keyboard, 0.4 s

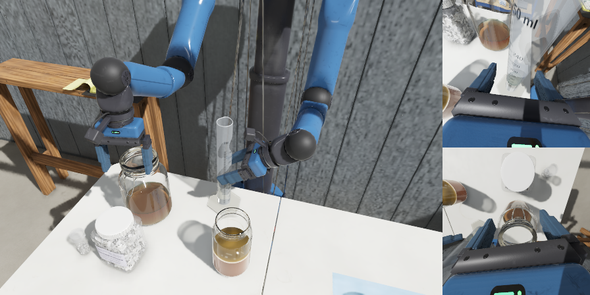R -226 476 534, -2 99 -11, -100 -1 7, 94. L 19 565 623, -78 58 24, 30 0 96, 80. Camera 710, 0 62 79, 100 0 0

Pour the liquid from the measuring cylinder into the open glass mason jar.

L> a16 f12 w5
